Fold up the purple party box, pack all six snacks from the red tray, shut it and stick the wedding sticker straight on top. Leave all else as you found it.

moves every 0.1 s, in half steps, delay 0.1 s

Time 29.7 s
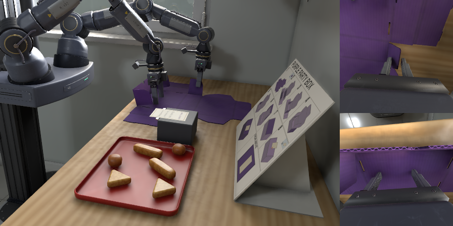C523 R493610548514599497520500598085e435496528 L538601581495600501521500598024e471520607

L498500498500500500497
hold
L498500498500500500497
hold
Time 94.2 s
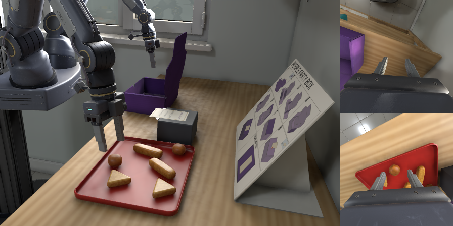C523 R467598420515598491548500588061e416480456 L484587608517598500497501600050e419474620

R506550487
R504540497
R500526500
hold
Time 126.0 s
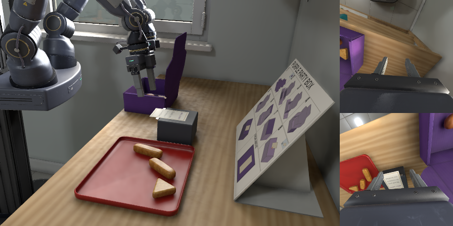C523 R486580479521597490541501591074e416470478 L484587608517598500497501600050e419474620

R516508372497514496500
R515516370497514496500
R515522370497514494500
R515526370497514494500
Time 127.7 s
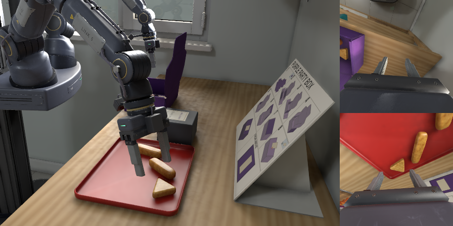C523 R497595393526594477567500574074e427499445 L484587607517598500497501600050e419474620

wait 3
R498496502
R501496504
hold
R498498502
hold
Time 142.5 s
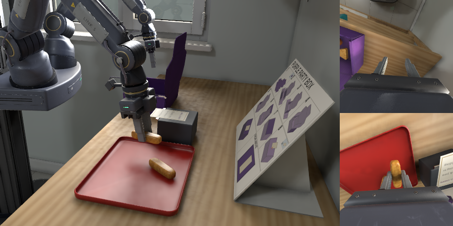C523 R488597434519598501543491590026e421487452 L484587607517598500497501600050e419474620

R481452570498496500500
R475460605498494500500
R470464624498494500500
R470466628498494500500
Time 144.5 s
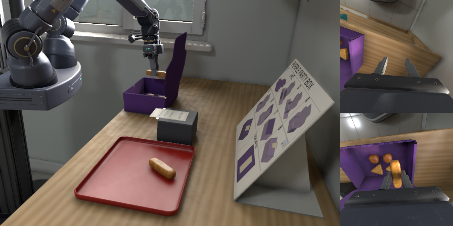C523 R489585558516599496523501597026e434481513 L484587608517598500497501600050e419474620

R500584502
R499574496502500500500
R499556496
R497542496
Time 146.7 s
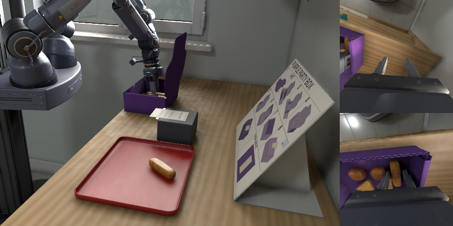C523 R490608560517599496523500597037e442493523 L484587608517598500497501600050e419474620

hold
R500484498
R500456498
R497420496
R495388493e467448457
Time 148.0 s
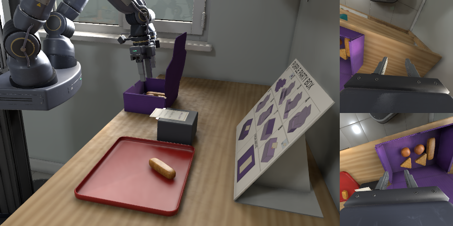C523 R481579519516599494539499592044e422471493 L484587608517598500497501600050e419474620

R482492365500516500504
R488496364500516500500
R500502364498516500500
R513510366498516500500
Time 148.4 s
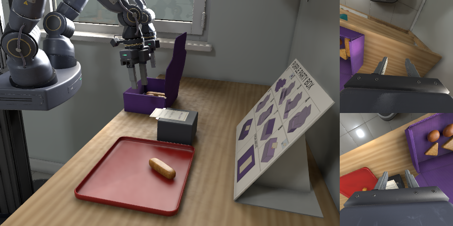C523 R478578490515599492549499587048e413468479 L484587608517598500497501600050e419474620

R525520368500516500500
R533526369500516500500
R537530368498516500500
R538530370498516500500e541544455
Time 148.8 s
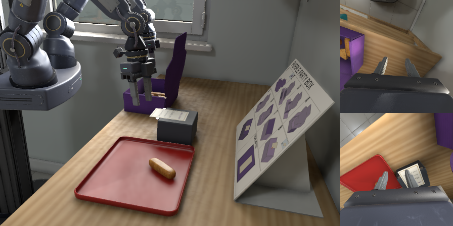C523 R484583461514599491559500581048e416472471 L484587608517598500497501600050e419474620

R537530368500516500500
R539528368500516498500
R539526376498516498500
R534524385498514498500
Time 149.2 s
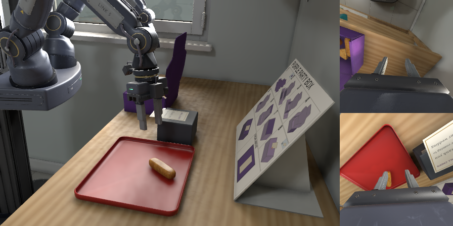C523 R493590433512599489568500573048e425483461 L484587608517598500497501600050e419474620

R527520402500512498500
R519516432500508498500
R510508464498504500500
R504502487498502500500
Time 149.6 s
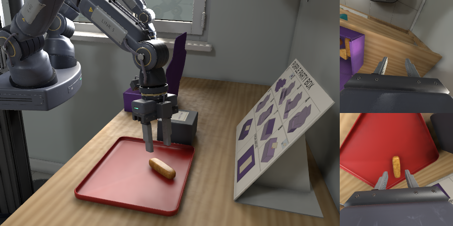C523 R498594414511599488574500567048e432495453 L484587607517598500497501600050e419474620

hold
hold
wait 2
R499496504
hold
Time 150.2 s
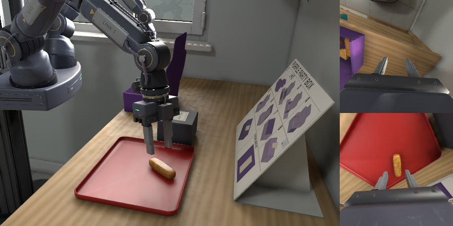C523 R499595413511599487574500567048e433497453 L484587608517598500497501600050e419474620

hold
hold
R500508502
R500520502
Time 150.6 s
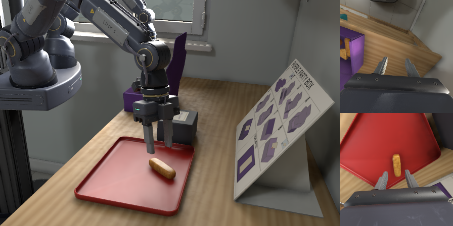C523 R499594414511599487574500567048e433496453 L484587608517598500497501600050e419474620

R502534500500500498500
R504542499
R504546499
R504544497500500500497
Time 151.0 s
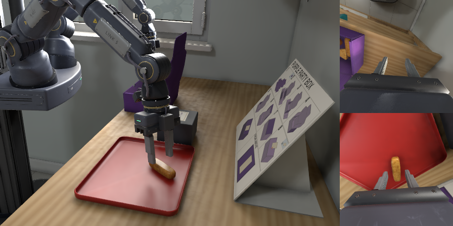C523 R500603413512598487574500567048e435500452 L484587608517598500497501600050e419474620

R501534496
R500522498
R498508500500500498497
R498500502
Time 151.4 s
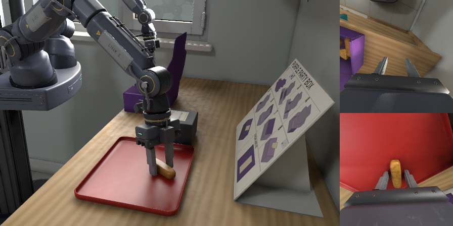C523 R500610413512599487574500567042e438506451 L484587607517598500497501600050e419474620

R498500502500500500497
hold
R498500502500500500497
hold
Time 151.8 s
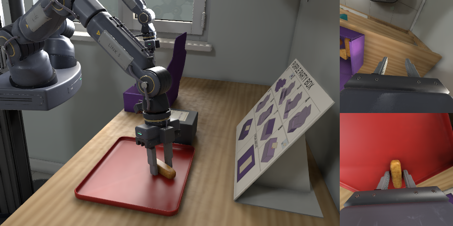C523 R500610413512598487574500567036e438506451 L484587608517598500497501600050e419474620

R498500502500500498497
hold
R498500500500500500497
hold
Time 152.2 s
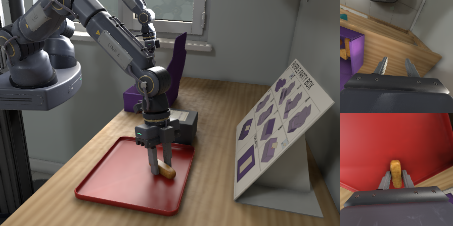C523 R500610413512598487574500567030e437506451 L484587608517598500497501600050e419474620

R498500502500500500497
hold
R498500502500500500497
hold
hold
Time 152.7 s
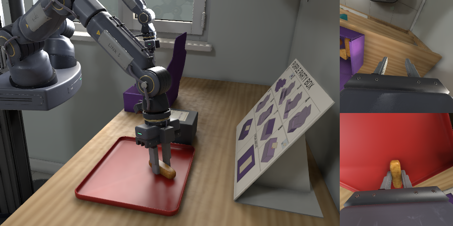C523 R500610413512598487574500567026e438506451 L484587608517598500497501600050e419474620

hold
R498488502
R497466505
R495448505
R493442505
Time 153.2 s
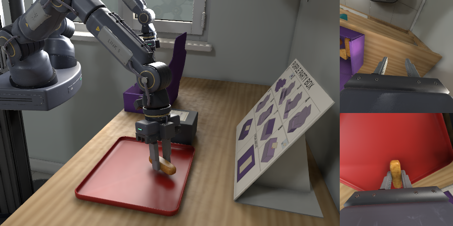C523 R500605413512598487574500567026e437504451 L484587607517598500497501600050e419474620

R494456503
R496478503
hold
hold
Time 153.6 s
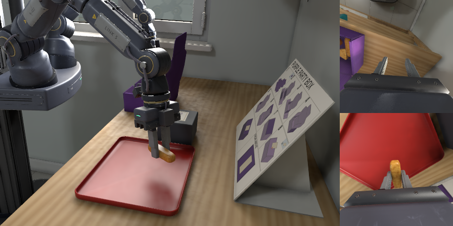C523 R500598414512598487574500567026e434499453 L484587608517598500497501600050e419474620

hold
R494476515500498500500
R490456538500494500500
R480450578500488498500
R470458616500482500500
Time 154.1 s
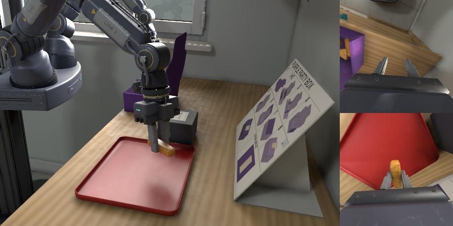C523 R499594417512598487573500568026e432494455 L484587607517598500497501600050e419474620

R469464633500478500500
R470466639500478500500e462446543
R471466634500478500500
R469466635500478502500
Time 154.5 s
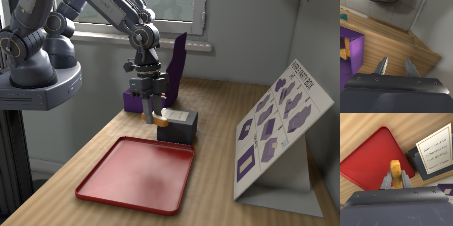C523 R493586444515598489562500578026e424480464 L484587608517598500497501600050e419474620

R471470632500478502500
R473478634502478500500
R474488638502478500500
R476496638500478500500
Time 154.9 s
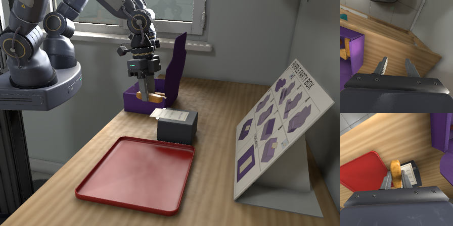C523 R487580472516598491548500588026e417473473 L484587608517598500497501600050e419474620

R478502639500478502500
R480508637500478502500
R481512633500480500500
R483522620502480500500
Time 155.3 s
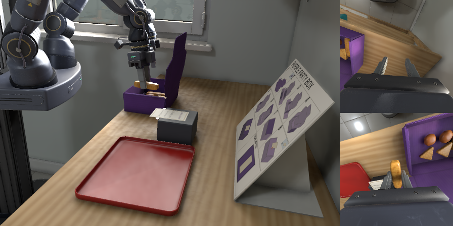C523 R483581502517598494533501594026e419471483 L484587608517598500497501600050e419474620

R487554583502486500500
R491586542502494500500
R494592515500498500500
R497578505
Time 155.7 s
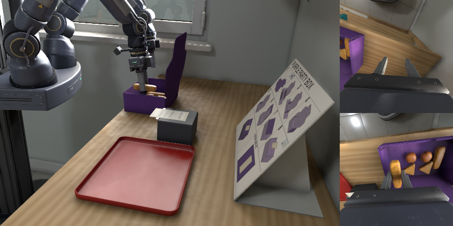C523 R480592521517598496524500597026e428475495 L484587608517598500497501600050e419474620

R498564500
R500548500
R500530500
R500518500
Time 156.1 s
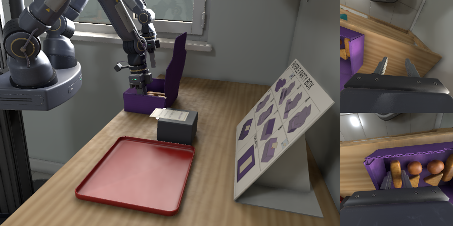C523 R480607522517598495523500597026e436482502 L484587608517598500497501600050e419474620

R498508500e510508496
Re507504491
R498500498
hold
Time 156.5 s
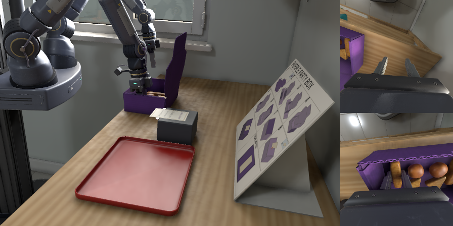C523 R480610522517598496523500597026e438483503 L484587608517598500497501600050e419474620

hold
hold
R498498498
R497498496
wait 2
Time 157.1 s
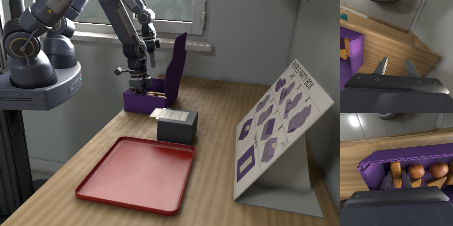C523 R480610521517598496523500597026e438483502 L484587608517598500497501600050e419474620

hold
R498500500500500500511
hold
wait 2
R500486498
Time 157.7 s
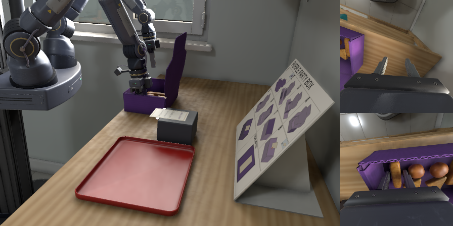C523 R480610522517598496523500597037e438484502 L484587608517598500497501600050e419474620

R500462498
R500430498
R498402500
R498400502
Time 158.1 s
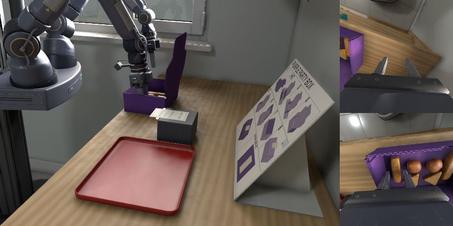C523 R480602521517598496523500597037e434479498 L484587608517598500497501600050e419474620

R498418502
R498450500
R500478500
hold
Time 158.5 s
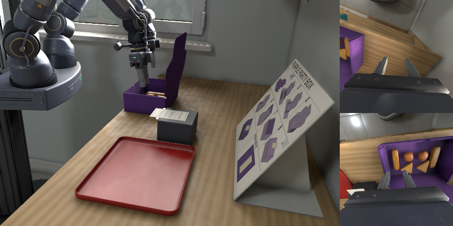C523 R480585522517598496523500597037e424472492 L484587608517598500497501600050e419474620

hold
hold
B499502496
B497507483
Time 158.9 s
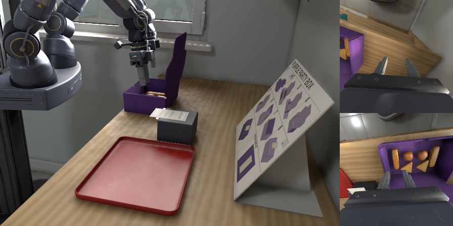C523 R480584522517598496523500597037e424472492 L484587608517598500497501600050e419474620

B493514465
R496498501 B491521449
B489525441
B489525439
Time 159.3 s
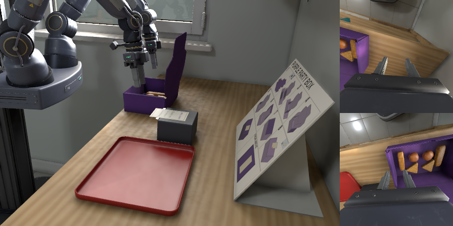C523 R475584516517598494532500595037e416472492 L486587601517598498507501600050e422474619

B490523443
B492518456
B494512470
hold
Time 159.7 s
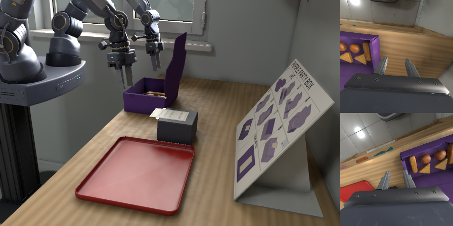C523 R463584508515598491548500588037e401472493 L489587590517598495523501597050e429474618

hold
hold
hold
hold
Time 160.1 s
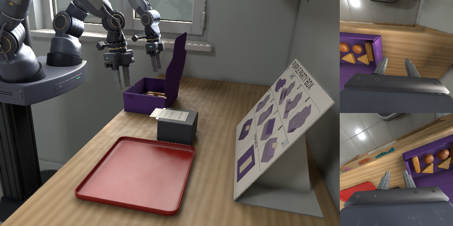C523 R462584506515598491549500587037e400472493 L489587588516599495525501597050e430474618

R505482495500480500500 L500480500500516498503
R514462488498458498500 L506460497502534498496
R521442478496434499500 L513432496504556497500
R526430473496414499500 L517414495504572497500
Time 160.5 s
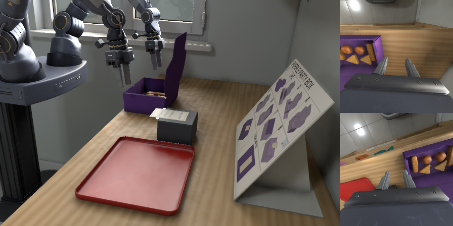C523 R464581505517598493536501593037e397472490 L490583588517598493536500593050e428473620

R534420470496406499500 L521404495501582496500
R534422472496406499500 L523408494501582496496
R540424473496404501500 L535412490502582498500
R549428476498406500500 L544422485502582500496
